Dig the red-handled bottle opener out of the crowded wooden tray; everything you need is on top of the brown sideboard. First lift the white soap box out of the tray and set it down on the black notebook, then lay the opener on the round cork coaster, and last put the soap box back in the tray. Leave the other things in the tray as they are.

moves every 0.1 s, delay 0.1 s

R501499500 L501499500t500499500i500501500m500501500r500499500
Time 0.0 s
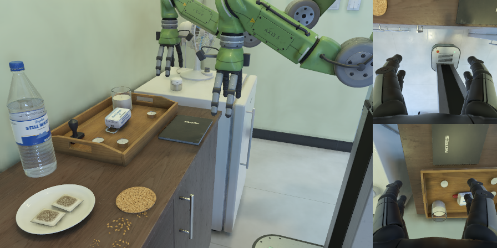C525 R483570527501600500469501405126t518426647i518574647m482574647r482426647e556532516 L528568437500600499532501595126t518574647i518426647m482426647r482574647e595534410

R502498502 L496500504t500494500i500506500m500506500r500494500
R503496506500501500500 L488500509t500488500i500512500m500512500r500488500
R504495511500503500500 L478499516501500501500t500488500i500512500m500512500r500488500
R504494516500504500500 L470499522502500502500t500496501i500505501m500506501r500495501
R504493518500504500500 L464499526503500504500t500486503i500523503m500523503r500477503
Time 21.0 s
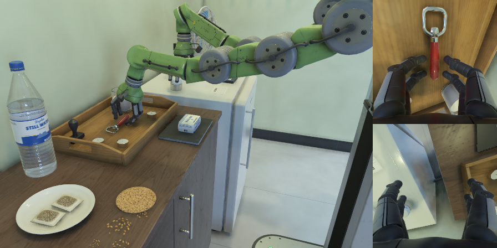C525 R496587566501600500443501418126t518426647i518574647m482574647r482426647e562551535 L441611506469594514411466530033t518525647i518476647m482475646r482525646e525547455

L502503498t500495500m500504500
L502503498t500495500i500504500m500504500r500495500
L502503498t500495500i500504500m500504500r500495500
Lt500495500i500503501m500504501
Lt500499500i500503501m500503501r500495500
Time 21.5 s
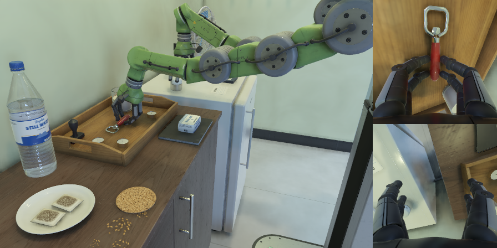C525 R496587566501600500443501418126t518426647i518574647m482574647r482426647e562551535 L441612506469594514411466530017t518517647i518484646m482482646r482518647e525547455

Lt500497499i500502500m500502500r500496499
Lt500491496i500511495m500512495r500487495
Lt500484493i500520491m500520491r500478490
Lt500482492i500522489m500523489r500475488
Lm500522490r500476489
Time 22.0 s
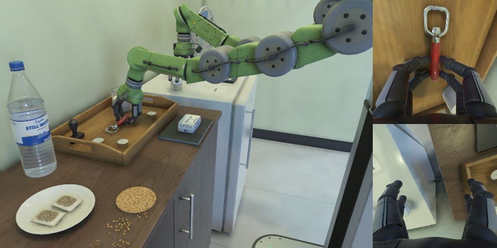C525 R496587566501600500443501418126t518426647i518574647m482574647r482426647e561551535 L441612506469594514411466530014t518515646i518486645m482484646r482516646e525547455

L502500498t500484493
L502493497
L503483496
L503471494
L504464490
L506459483
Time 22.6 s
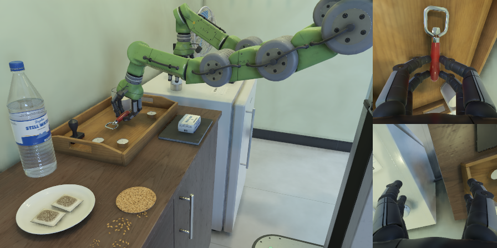C525 R495587566501600500443501418126t518426647i518574647m482574647r482426647e562551535 L441606505469594514411466530013t518515646i518486645m482484646r482516646e526549454

L509460474
L511467463
L513477455
L514488450500500499500
L515496448
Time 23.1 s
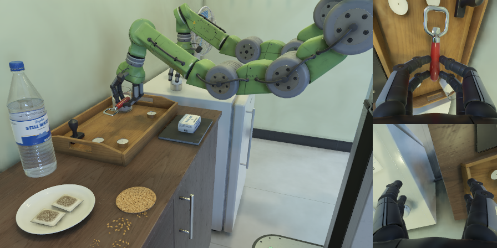C525 R496587566501600500443501418126t518426647i518574647m482574647r482426647e562551535 L446588490468594514411465530013t518515646i518486645m482484646r482516646e530557446

L516499447
L516499446
L516500447
L516500447
L515499448
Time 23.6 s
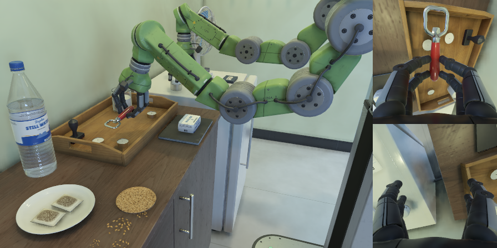C525 R496587566501600500443501418126t518426647i518574647m482574647r482426647e561551535 L455587462468594515411465530013t518514646i518486645m482484646r482516646e538568431

L515499447
L515500447
L516500447
L516500448
L515501448
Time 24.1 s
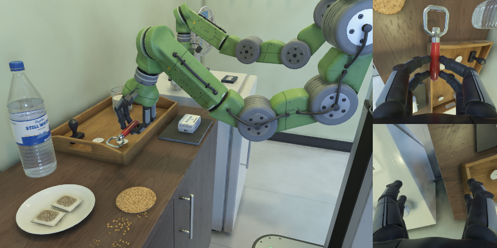C525 R496587566501600500443501418126t518426647i518574647m482574647r482426647e561551535 L463587434469594515411465530013t518514646i518486645m482484646r482516646e546572417

L516503448
L516507449
L514515454
L511523461
L508529473
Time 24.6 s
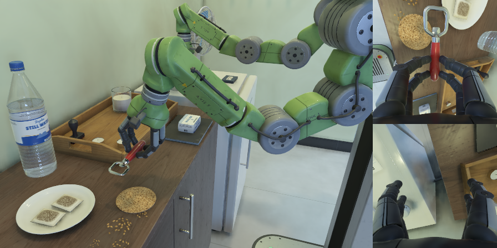C525 R496587566501600500443501418126t518426647i518574647m482574647r482426647e561551535 L471590407469594515411466530013t518514646i518486645m482484646r482516646e555575407

L505531485
L503528494
L502521498
L502511499
hold
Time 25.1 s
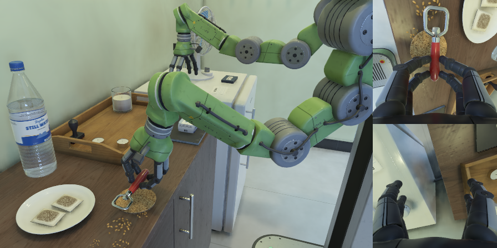C525 R496587566501600500443501418126t518426647i518574647m482574647r482426647e561551535 L473605399469594515411466530013t518514646i518486645m482484646r482515646e560582405

hold
L501499500
hold
hold
L500499501
L500499502
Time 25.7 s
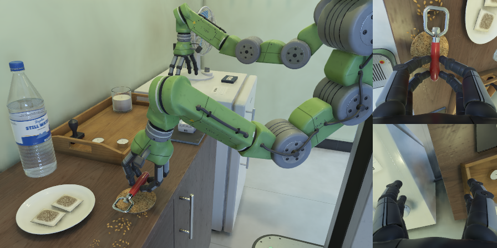C525 R496587566501600500443501418126t518426647i518574647m482574647r482426647e561551535 L474606399469594514411466530013t518514646i518486645m482484646r482515646e561583405

hold
Lm500523489
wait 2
L500506501
L499513502
L500514503
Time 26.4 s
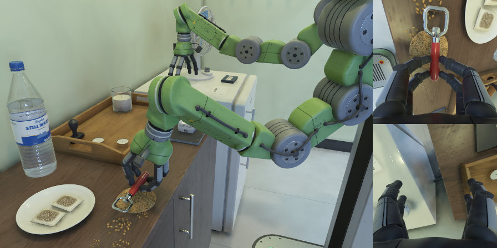C525 R496587566501600500443501418126t518426647i518574647m482574647r482426647e561551535 L473607399469594514411466530013t518514646i518486645m482484646r482516646e561583406

L500512502
L501508501
L501505500
hold
hold
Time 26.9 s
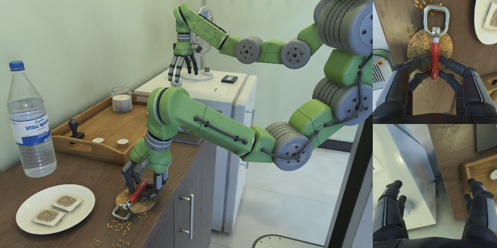C525 R496587566501600500443501418126t518426647i518574647m482574647r482426647e561551535 L473613400469594514411466530013t518515646i518486645m482484646r482516646e562585406

hold
hold
hold
hold
Lt500489495i500515494m500516493r500484493
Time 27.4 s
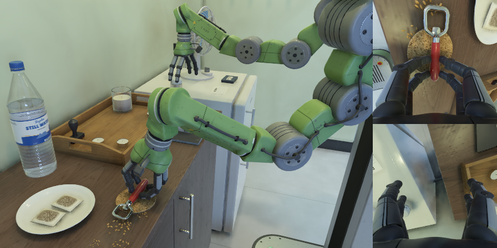C525 R496587566501600500443501418126t518426647i518574647m482574647r482426647e561551535 L473613400469594514411466530013t518515646i518486645m482484646r482516646e562585406

L501501500t500497499i500504499m500505499r500495499
L501499500t500501500i500499500m500499500r500501500
L501498500t500501500m500499500r500501500
L501495500t500501500i500498500m500498500r500502500
L501489500t500502500i500498500m500498500r500502500
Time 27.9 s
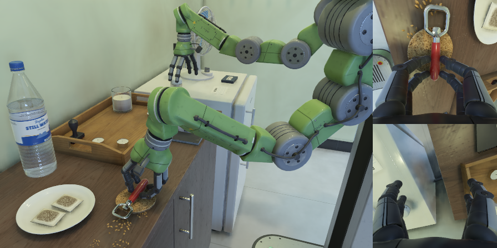C525 R496587566501600500443501418126t518426647i518574647m482574647r482426647e561551535 L473613400469594514411466530016t518517646i518484645m482482646r482518647e562585406

L502480502t500507500i500493500m500494500r500506500
L503472506t500512500i500487501m500488500r500511500
L505466513501496500500t500517500i500482501m500483500r500516500
L507464520503492499500t500518500i500480501m500480500r500519500
L510470526504488498500t500519500i500479500m500480500r500520500
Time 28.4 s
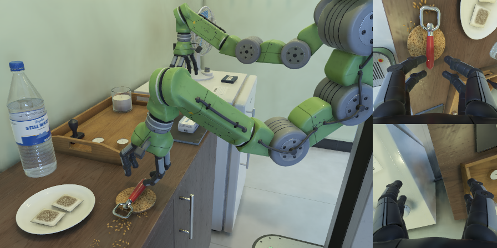C525 R496587566501600500443501418126t518426647i518574647m482574647r482426647e561551535 L474601403469594514410466527039t518528647i518473646m482472646r482527647e560581407

L512480530505485497500t500518500i500480500m500480500r500520500
L513488533506483497500t500518500i500480500m500480500r500519500
L513493535506483498500t500514500i500485500r500515500
L513497535506483498500t500509500e508501511
L513499535506483497500
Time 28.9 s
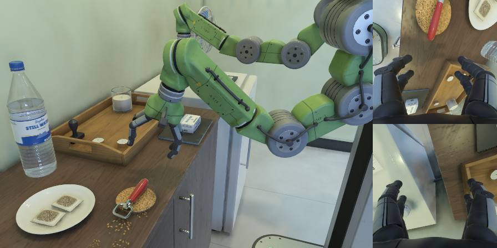C525 R496587566501600500443501418126t518426647i518574647m482574647r482426647e561551535 L479591420468594514405468498096t518556647i518444647m482443647r482555647e561579412

L513499535506483497500
L513499535506484498500
L513499535506484498500
L512499535506483497500
L513499535506483497500
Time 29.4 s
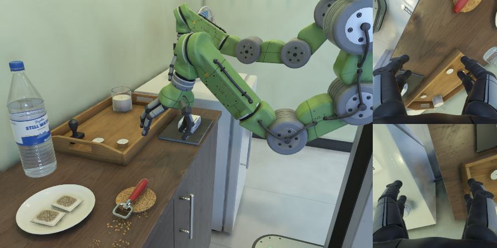C525 R496587566501600500443501418126t518426647i518574647m482574647r482426647e561551535 L486591440467594513410474465104t518560647i518441647m482441646r482559647e565581418

L513499535506483498500
L513499534506483498500
L513499534506484498500
L513500534506484498500
L513500535506483497500
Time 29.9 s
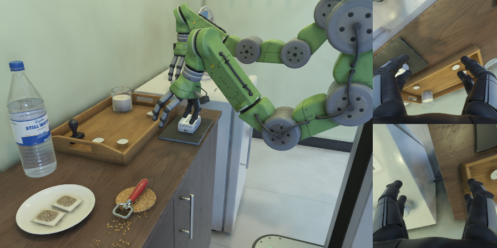C525 R496587566501600500443501418126t518426647i518574647m482574647r482426647e561551535 L492590459467594512426482435104t518560647i518441647m482440646r482559647e565582425

L513499535506483497500
L514500535506483498500
L514500535507484498500
L514499535507484498500
L513499533505486498500
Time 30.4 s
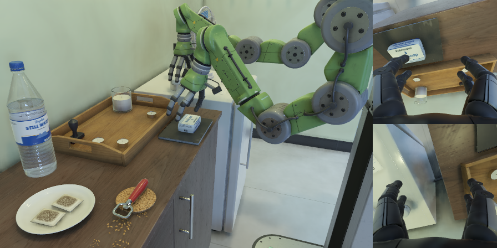C525 R496587566501600500443501418126t518426647i518574647m482574647r482426647e561551535 L499591479467594512451493413104t518560647i518440647m482440646r482559647e564582434

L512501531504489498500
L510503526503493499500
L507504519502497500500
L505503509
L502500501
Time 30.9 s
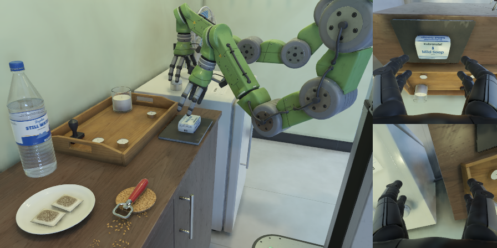C525 R496587566501600500443501418126t518426647i518574647m482574647r482426647e561551535 L504592495467594511467500405104t518560647i518440647m482440646r482559647e564582443

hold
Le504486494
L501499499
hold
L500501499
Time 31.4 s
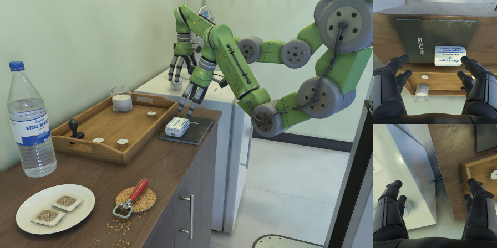C525 R496587566501600500443501418126t518426647i518574647m482574647r482426647e561551535 L505593496467594512467500406104t518560647i518440647m482440646r482559647e564583443

L498507497
L497515496
L496521495
L496525495
L497524496
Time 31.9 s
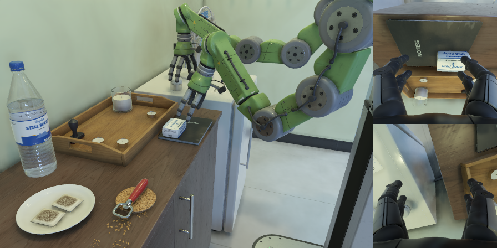C525 R496587566501600500443501418126t518426647i518574647m482574647r482426647e561551535 L503599495467594512467500406104t518560647i518440647m482440646r482559647e565586441

L499521498
L501516498
L502515498
L502515498
hold
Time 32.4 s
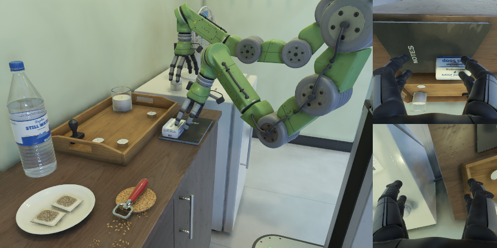C525 R496587566501600500443500418126t518426647i518574647m482574647r482426647e561551535 L502606495464593511467498406104t518560647i518440647m482440646r482563645e567589439

Lr500495502
Lr500494503
L501510495r500493503
L501502495r500493504
L500494496r500493504
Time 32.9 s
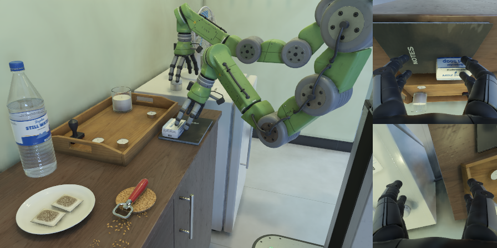C525 R496587566501600500443501418126t518426647i518574647m482574647r482426647e561551535 L502607495463593509467496406104t518560647i518440647m482440646r482563645e567589439

L500485497r500494503
L499478497r500495502
L495475494502500498500r500501499
L490478489502500498500r500503498
L482487484502500497500r500504498
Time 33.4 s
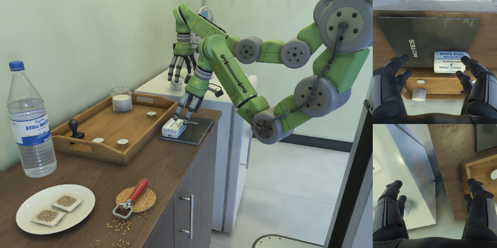C525 R496587566501600500443501418126t518426647i518574647m482574647r482426647e561551535 L500599493467594512467500406104t518560647i518440647m482440646r482556649e563586441

L478495481502500497500
L479499483501500498500
L484501486
L492500492
hold
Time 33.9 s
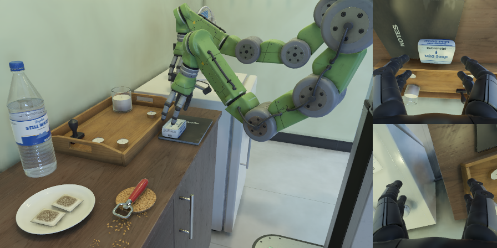C525 R495587566501600500443501418126t518426647i518574647m482574647r482426647e561551535 L490596485471595514467504406104t518560647i518440647m482440646r482560647e557584438

hold
hold
hold
hold
L501500498
hold
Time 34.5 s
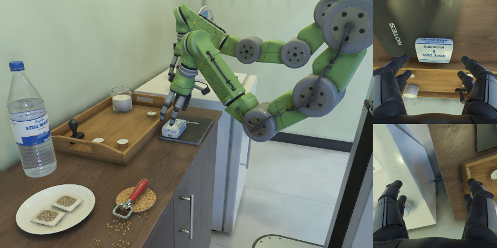C525 R496587566501600500443501418126t518426647i518574647m482574647r482426647e561551535 L490596484471595514467504406104t518560647i518440647m482440646r482560647e556584438

hold
L501500499
L501505499
L502512500499500501500
L502517500499500503500
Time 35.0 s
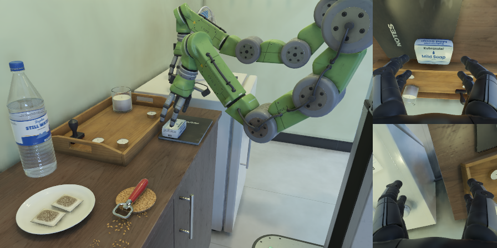C525 R496587566501600500443501418126t518426647i518574647m482574647r482426647e561551535 L490598484471595514467503406104t518560647i518440647m482440646r482560647e557584438

L502519500499500503500
L502518500
L502516500
L502513499
L501509498
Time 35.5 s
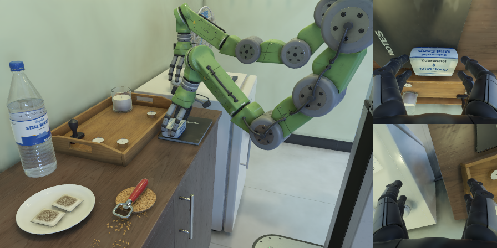C525 R496587566501600500443501418126t518426647i518574647m482574647r482426647e561551535 L490608485468594512467501406104t518560647i518440647m482440646r482560647e561589436

L501504499
L501501499
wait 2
Lt500496500i500503500m500503500r500498500
Lt500494500i500505500m500505500r500495500
Li500505500m500506500
Li500505500m500506500r500495500
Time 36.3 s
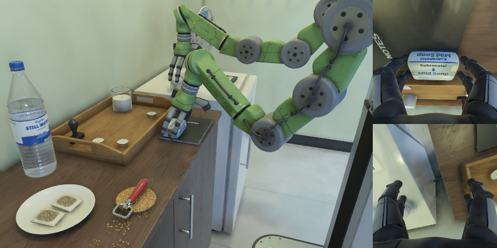C525 R496587566501600500443501418126t518426647i518574647m482574647r482426647e561551535 L491610485468594512467501406099t518557647i518443646m482443646r482558647e562590435

Li500505500m500506500r500495500
Lt500499500i500506500m500506500r500495500
Lt500498500i500506500m500501500r500495500
Lt500497500i500501500r500500501
Li500506501m500507501r500494501
Lt500490500i500517500m500519500r500483500
Lt500483500i500528498m500529498r500472498
Lt500481499i500529497m500529497r500470497
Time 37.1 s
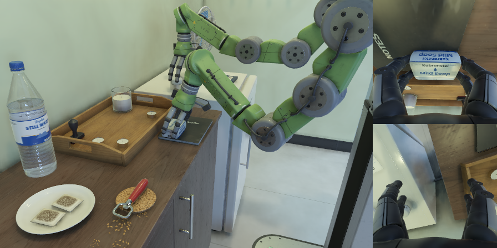C525 R496587566501600500443501418126t518426647i518574647m482574647r482426647e561551535 L491610485468594512467501406087t518553647i518450647m482450647r482552647e562590435

hold
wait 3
L500491499
L498481500
L496471501
L493464501
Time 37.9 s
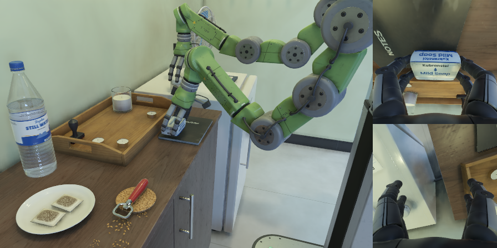C525 R496587566501600500443501418126t518426647i518574647m482574647r482426647e561551535 L490606485468594512467501406085t518552647i518451647m482451647r482551647e561588436

L484459503
L474459506
L463467509
L455478511
L451488513
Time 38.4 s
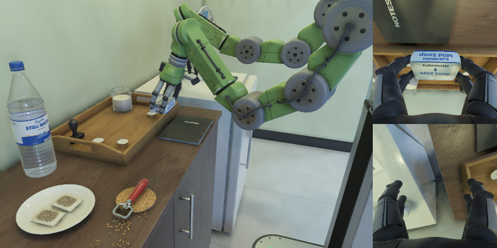C525 R496587566501600500443501418126t518426647i518574647m482574647r482426647e561551535 L478587488468594512467501406085t518552647i518451647m482451647r482551647e547575444

L450495513
L450501513
L451506512
L456515510
L464524509
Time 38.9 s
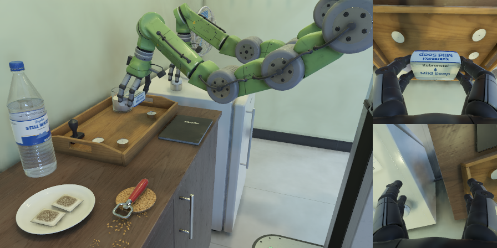C525 R496587566501600500443501418126t518426647i518574647m482574647r482426647e562551535 L450586495469595511467500406085t518551647i518451647m482451647r482551647e529558451

L477530506
L488532503
L495529501
L499522500501499502500
L501513500
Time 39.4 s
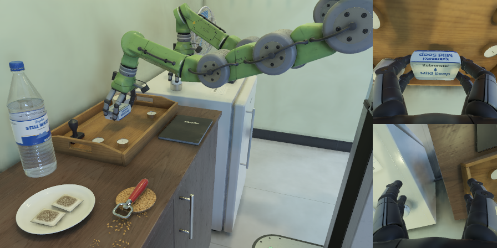C525 R496587566501600500443501418126t518426647i518574647m482574647r482426647e562551535 L438601498469594511467501406085t518552647i518451647m482451647r482551647e524549452

hold
hold
hold
hold
hold
